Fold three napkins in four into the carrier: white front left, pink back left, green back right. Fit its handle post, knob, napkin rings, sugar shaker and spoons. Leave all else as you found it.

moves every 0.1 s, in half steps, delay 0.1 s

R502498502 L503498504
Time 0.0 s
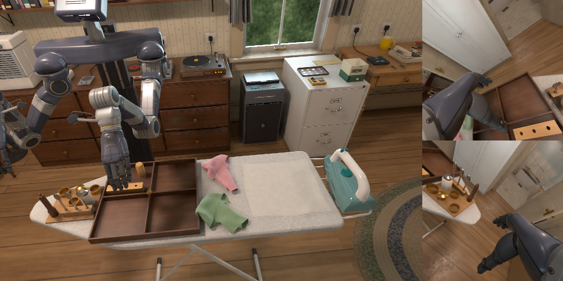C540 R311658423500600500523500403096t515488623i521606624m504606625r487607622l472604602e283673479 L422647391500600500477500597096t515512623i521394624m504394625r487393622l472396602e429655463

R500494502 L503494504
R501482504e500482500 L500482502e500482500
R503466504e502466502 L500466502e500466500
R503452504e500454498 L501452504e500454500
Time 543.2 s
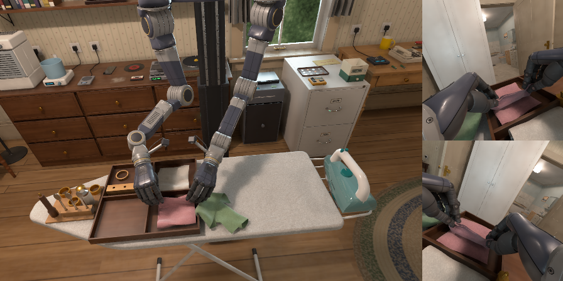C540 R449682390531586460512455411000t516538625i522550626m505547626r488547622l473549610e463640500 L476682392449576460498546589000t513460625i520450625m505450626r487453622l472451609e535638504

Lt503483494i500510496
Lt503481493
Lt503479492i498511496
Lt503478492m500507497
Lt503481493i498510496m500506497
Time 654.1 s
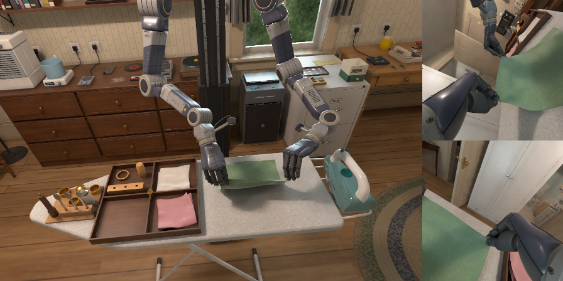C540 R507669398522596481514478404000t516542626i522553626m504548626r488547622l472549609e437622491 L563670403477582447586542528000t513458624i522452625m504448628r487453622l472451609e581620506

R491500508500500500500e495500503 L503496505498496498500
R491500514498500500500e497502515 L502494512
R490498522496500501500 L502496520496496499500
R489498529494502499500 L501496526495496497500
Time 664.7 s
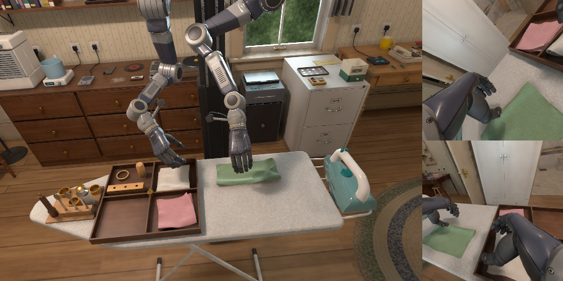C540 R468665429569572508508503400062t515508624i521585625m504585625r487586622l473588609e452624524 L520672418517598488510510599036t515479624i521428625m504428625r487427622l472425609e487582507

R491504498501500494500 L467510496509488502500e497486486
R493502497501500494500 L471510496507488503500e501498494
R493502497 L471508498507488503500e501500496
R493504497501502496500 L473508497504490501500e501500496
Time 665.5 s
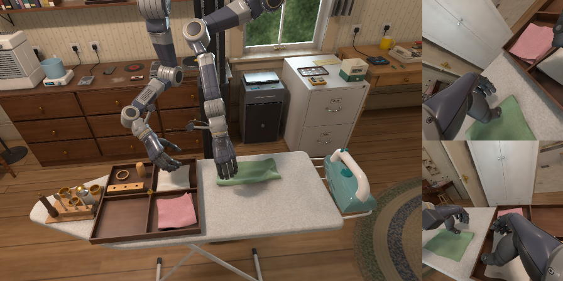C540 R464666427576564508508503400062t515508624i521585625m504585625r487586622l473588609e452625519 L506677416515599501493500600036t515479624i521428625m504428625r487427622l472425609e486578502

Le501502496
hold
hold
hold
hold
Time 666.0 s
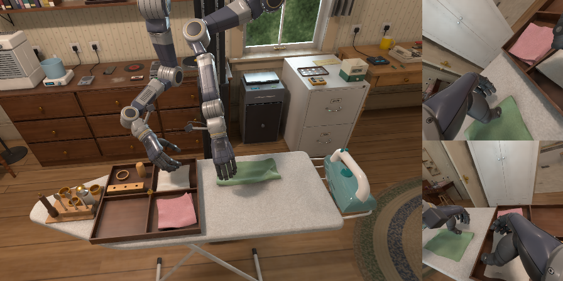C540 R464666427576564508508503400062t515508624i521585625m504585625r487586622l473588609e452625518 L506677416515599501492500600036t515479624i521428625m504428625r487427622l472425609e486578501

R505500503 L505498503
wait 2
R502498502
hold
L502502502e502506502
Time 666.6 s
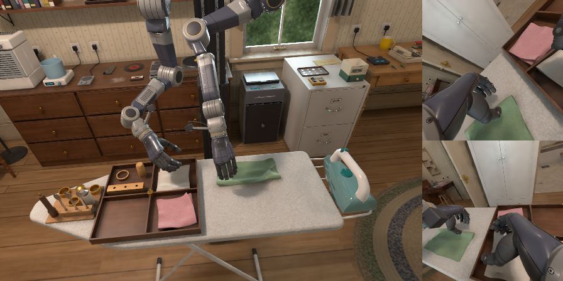C540 R464666427576564508508503400062t515508624i521585625m504585625r487586622l473588609e452625519 L506677416515599501492500600036t515479624i521428625m504428625r487427622l472425609e486577501

L500506502e505514503
L498510502500502502500e507520505
L498516500502504502500e510524508
L496520501502504500500
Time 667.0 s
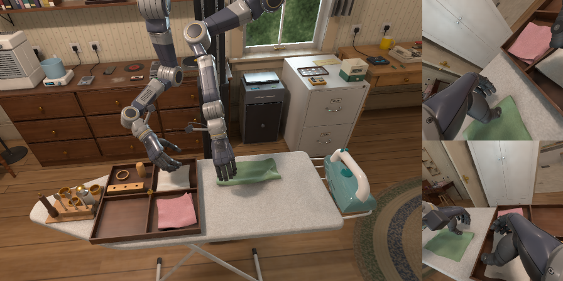C540 R464666427576564508508503400062t515508624i521585625m504585625r487586622l473588609e452625519 L505679416514599501493500600036t515479624i521428625m504428625r487427622l472425609e487580502

L496520501500504500500
L496520501e513528506
L500520502500502500500e514530507
L501518504500504500500e513526506
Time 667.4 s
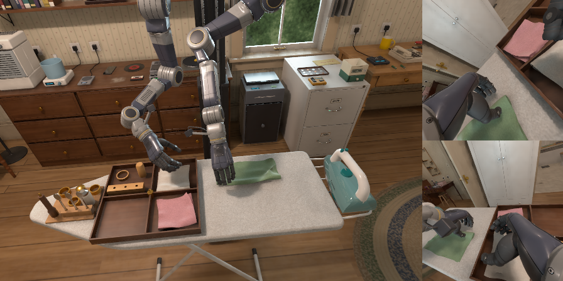C540 R464666427576564508508503400062t515508624i521585625m504585625r487586622l473588609e452625519 L504684416514599502495499600036t515479624i521428625m504428625r487427622l472425609e490586503

L500518502e515524503
L500520502e517526503
L500520502e517528505
L502518502e517526505
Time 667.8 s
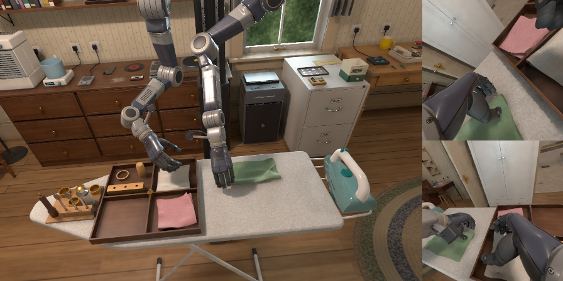C540 R464666427576564508508503400062t515508624i521585625m504585625r487586622l473588609e452625519 L504688416515599501497499600036t515479624i521428625m504428625r487427622l472425609e493591505

L503516504e515522505
L502510502e511516504
Le506508501
hold
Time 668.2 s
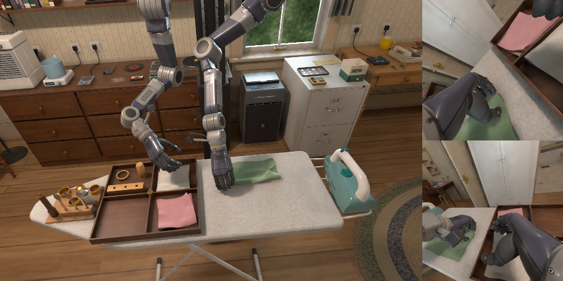C540 R464666427576564508508503400062t515508624i521585625m504585625r487586622l473588609e452625519 L504691416514599501497499600036t515479624i521428625m504428625r487427622l472425609e496596506

hold
hold
Lt500496500i500505500m500505500r500505500l500505500
Le505506503
Lt500496500m500505500r500505500l500505500
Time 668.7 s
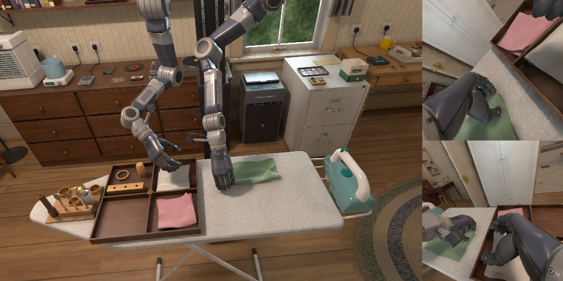C540 R464666427576564508508503400062t515508624i521585625m504585625r487586622l473588609e452625519 L504691416514599501497499600033t515477624i521430625m504430625r487429622l472428609e496596506

Lt500497500i500505500m500505500r500505500l500505500
Lt500497500i500505500m500505500r500505500l500505500
Lt500497500i500505500m500505500r500505500l500505500
Lt500497500i500506500m500505500r500505500l500506500
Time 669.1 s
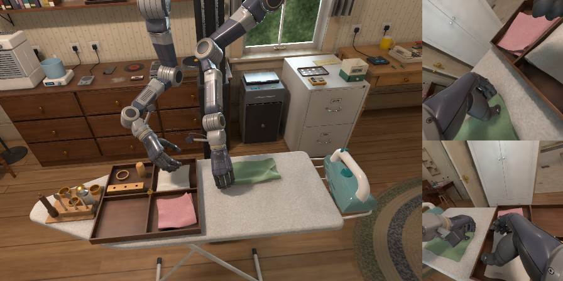C540 R464666427576564508508503400062t515508624i521585625m504585625r487586622l473588609e452625519 L504691416514599501497499600023t515473624i521435626m504436625r487436622l472434609e497597507

Lt500497500i500506500m500505500r500505500l500506500
Lt500496501i500506500m500505500r500505500l500506500e504506501
Li500507500m500505500r500505500l500506500
Lt500495500i500507500m500505500r500505500l500506500e507508503
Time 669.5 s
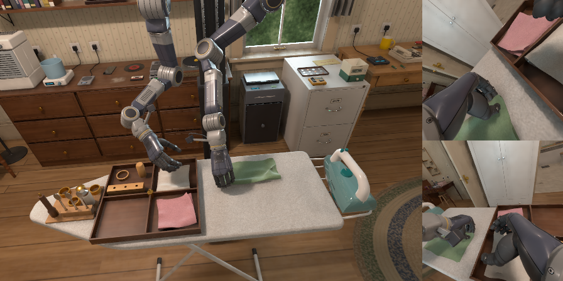C540 R464666427576564508508503400062t515508624i521585625m504585625r487586622l473588609e452625519 L504691416514599501497499600014t515470625i521440626m504442626r487442622l472441609e497597507

Lt500493500i500508500m500505500r500505500l500506500
Lt500493500i500508499m500506500r500505500l501506500
Lt500494500i500508498m500506500r500505500l501505500
Lt500493499m500506499r500505500
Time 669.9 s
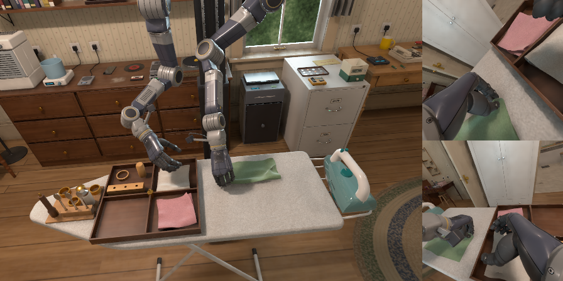C540 R464666427576564508508503400062t515508624i521585625m504585625r487586622l473588609e452625519 L504691416514599501497499600001t515464625i521448626m504448626r487448622l472448610e498598507

Lt500492499m500505499r500505500
Lt500493498m500502499
Lt501486495i499508497m500504498
Lt502479492i498512495m501506496
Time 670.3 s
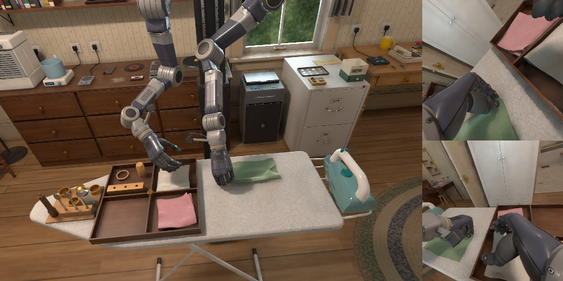C540 R464666427576564508508503400062t515508624i521585625m504585625r487586622l473588609e452625519 L504691416514599501497499600000t515463625i521449626m504451626r487453622l473451609e498598507

Lt502478492i498513495m501506497
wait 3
L503492504501500504500e497498505
L505482505499502506500e494496509
L505472505498502509500e493496518
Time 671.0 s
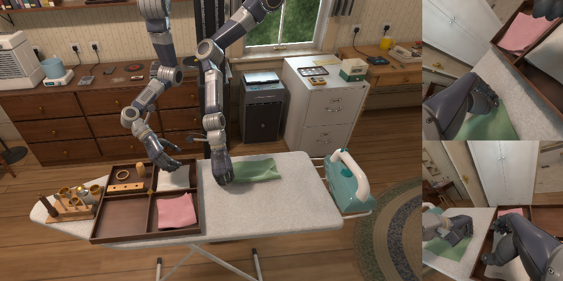C540 R464666427576564508508503400062t515508624i521585625m504585625r487586622l473588609e452625519 L504690416513599502497499600000t514463625i520450626m504451626r487453622l473451609e497598508

L505466507498502511500e496498521
L506464509500502512500
L508466509498502513500
L510470508496500513500
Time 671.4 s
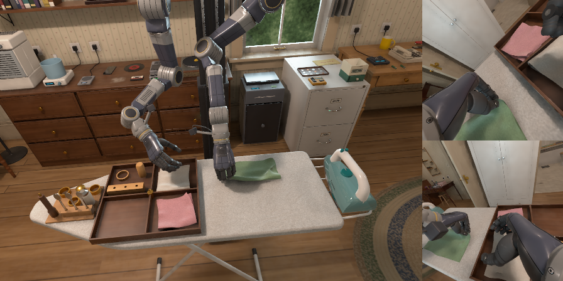C540 R464666427576564508508503400062t515508624i521585625m504585625r487586622l473588609e452625519 L505684417506600501499499600000t514463625i520450626m504451626r487453622l473451609e496598512

L508472511496500513500
L507474513496500513500
L509476513496500513500
L509476513496500513500
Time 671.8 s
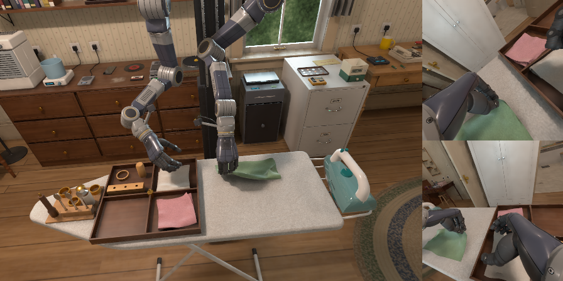C540 R464666427576564508508503400062t515508624i521585625m504585625r487586622l473588609e452625519 L506678419497600498499502600000t514463625i520450626m504451626r487453622l473451609e499601519

L509476515496500513500
L511478514496500513500
L513480514496500513500
L513480514496498513500
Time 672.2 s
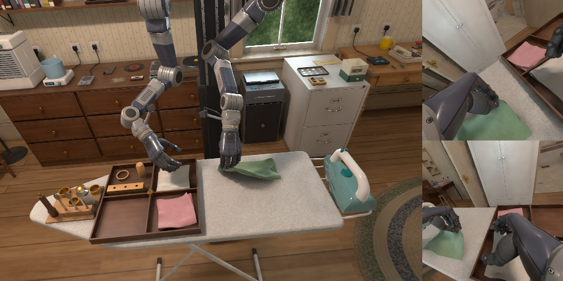C540 R464666427576564508508503400062t515508624i521585625m504585625r487586622l473588609e452625519 L507672422487599495499505600000t514463625i520450626m504451626r487453622l473451609e503605525

L511478514496498513500
L511476514496500513500
L513474514496500513500
L515474513496500513500
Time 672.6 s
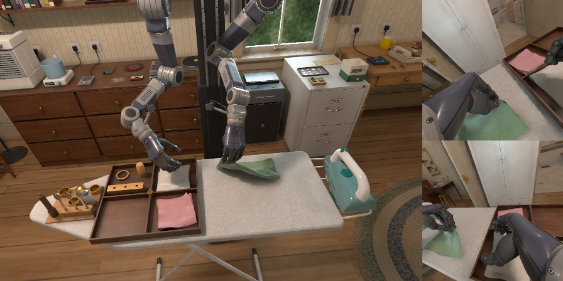C540 R464666427576564508508503400062t515508624i521585625m504585625r487586622l473588609e452625519 L509668424477597492497508600000t514463625i520450626m504451626r487453622l473451609e508608529

L515474513496500513500e513506514
L517472515496500513500
L517470515496500513500
L517470515496498513500
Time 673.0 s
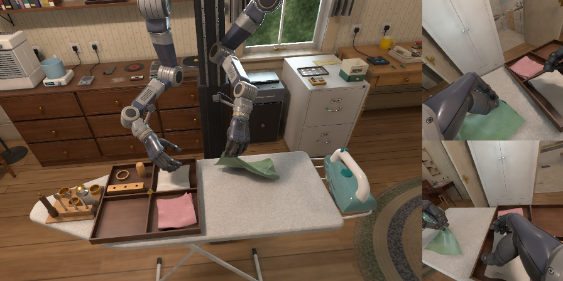C540 R464666427576564508508503400062t515508624i521585625m504585625r487586622l473588609e452625519 L512662427468594489496511599000t514463625i520450626m504451626r487453622l473451609e511610533

L517472513498498513500
L514478511498500511500
L510486510500500508500
L505492505499500504500
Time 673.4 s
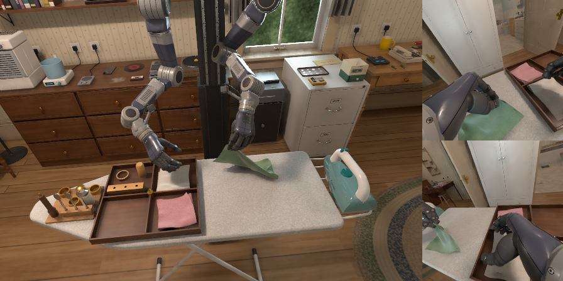C540 R464666427576564508508503400062t515508624i521585625m504585625r487586622l473588609e452625519 L514656429460591486494512599000t514463625i520450626m504451626r487453622l473451609e514611536

hold
hold
hold
hold
